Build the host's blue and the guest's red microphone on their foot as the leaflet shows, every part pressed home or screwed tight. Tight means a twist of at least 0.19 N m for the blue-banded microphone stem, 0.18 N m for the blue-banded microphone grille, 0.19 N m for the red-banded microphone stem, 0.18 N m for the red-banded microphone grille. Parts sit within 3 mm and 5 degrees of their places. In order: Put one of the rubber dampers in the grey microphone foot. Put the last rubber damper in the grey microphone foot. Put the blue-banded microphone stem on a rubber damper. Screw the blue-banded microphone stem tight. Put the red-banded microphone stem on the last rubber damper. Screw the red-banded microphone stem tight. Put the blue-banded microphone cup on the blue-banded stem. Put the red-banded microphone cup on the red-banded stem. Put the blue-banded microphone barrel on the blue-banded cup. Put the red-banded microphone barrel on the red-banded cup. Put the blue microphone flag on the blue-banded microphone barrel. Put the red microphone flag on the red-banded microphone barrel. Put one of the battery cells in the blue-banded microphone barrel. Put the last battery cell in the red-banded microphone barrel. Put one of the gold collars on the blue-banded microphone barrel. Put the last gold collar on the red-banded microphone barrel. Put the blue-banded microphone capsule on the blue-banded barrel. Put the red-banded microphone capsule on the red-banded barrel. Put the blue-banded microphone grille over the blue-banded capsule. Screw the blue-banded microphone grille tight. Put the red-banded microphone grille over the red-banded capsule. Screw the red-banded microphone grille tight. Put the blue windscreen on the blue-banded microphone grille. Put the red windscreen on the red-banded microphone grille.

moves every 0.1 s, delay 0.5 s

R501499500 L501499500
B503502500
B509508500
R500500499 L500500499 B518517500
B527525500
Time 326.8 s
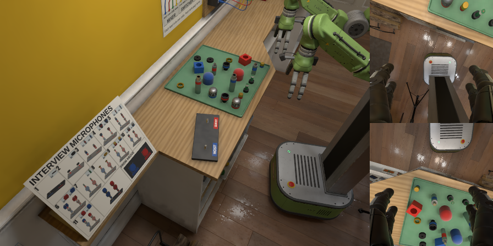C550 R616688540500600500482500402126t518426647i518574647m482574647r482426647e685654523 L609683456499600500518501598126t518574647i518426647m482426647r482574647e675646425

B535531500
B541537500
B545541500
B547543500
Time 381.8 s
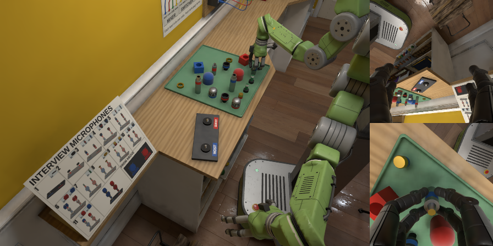C550 R593726541500600500517500401006t519490646i518512646m482512646r482489646e637664479 L547696321483587546407500464126t518574647i518426647m482426647r482574647e599647358

Rt500512494i500482491m500482491r500518491
Rt500517491i500476486m500476486r500523487
Rm500477487
Rm500477487
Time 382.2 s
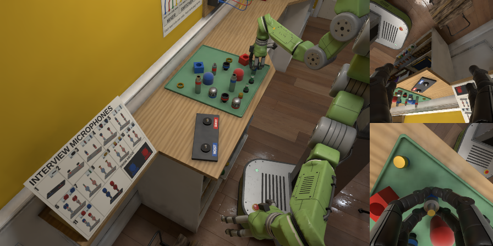C550 R593726541500600500517500401000t519494647i518508647m482507647r482492647e637664479 L547696321483587546407500464126t518574647i518426647m482426647r482574647e599647358

Ri500476486r500523487
Rt499516491i500475486m500476486
hold
Rt500508495i500485491m500486491r500514492
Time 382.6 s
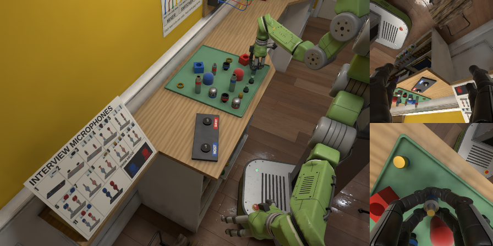C550 R593726541500600500517500401000t519495646i518506646m482505646r482495646e637664479 L547696321483587546407500464126t518574647i518426647m482426647r482574647e599647358

Rt500492499i500504498m500505498r500495498
Rt500483500i500518500m500518500r500482500
Rt500481501i500519501m500519501r500481501
Ri500516502
Rr500493501
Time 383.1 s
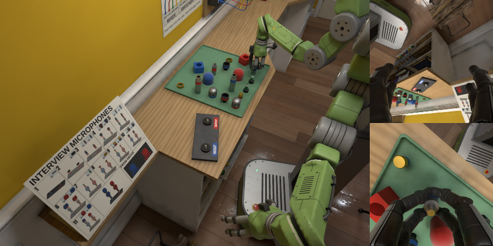C550 R593726541500600500517500401000t519495646i518506646m482505646r482495646e637664479 L547696321483587546407500464126t518574647i518426647m482426647r482574647e599647358

hold
hold
R499500500
R496500499
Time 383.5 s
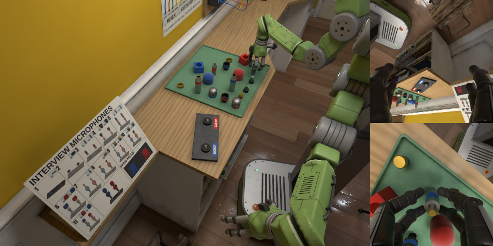C550 R593726541500600500517500401030t519476646i518522646m482522646r482478646e637664479 L547696321483587546407500464126t518574647i518426647m482426647r482574647e599647358

R494500499
R493500499
R494499499
R496499499
R497500500
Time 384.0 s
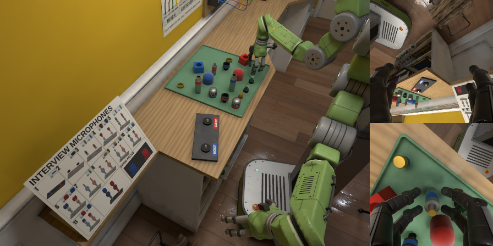C550 R592726541500600500516500401034t519475646i518525647m482525646r482476647e637665479 L547696321483587546407500464126t518574647i518426647m482426647r482574647e599647358

hold
R500500500
hold
hold
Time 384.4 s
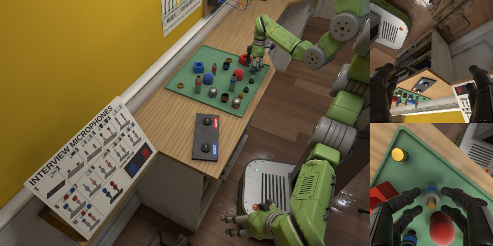C550 R589726541500600500516500401034t519475646i518525647m482525646r482476647e636665480 L547696321483587546407500464126t518574647i518426647m482426647r482574647e599647358

hold
R500500501
R499500501
hold
hold
